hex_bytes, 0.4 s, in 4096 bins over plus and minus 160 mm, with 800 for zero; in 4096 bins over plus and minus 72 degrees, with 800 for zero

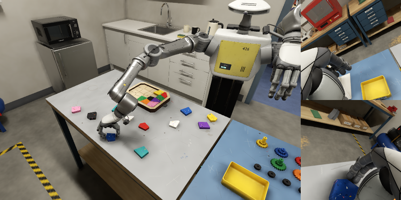R -216 676 621, -2 100 0, -100 -2 -2, 56, tips 13 15 134, 26 86 135, 7 87 135, -11 44 71. L 432 304 509, 0 100 0, 42 0 91, 104, tips 9 10 133, 25 -112 135, 7 -113 135, -11 -113 131. Base. Camera 1543, 0 58 81, 100 0 0

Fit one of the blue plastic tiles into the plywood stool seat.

7FB7F880680080080080D81082E8008047DB8008017CA8018008008008008057FD800800800000800800800800800800800800800800800800800800800
